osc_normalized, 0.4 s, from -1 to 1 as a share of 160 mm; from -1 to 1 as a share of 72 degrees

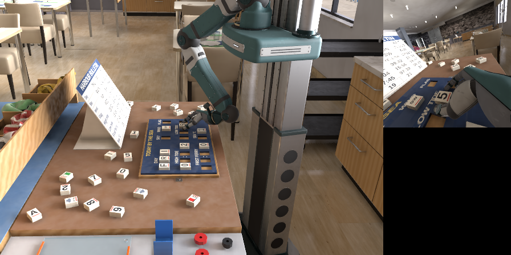R 251 -197 830, 82 -17 -54, -20 -98 0, 27, tips 17 17 124, 16 74 125, 6 43 71. Base. Camera 635 1239 1540, -25 -86 -44, -96 27 2

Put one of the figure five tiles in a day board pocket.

[0.000, -0.004, 0.038, 0.000, 0.000, 0.000, 0.59, 0.007, 0.054, -0.006, 0.007, -0.048, -0.007, 0.000, -0.001, -0.015, 0.000, 0.000, 0.000]
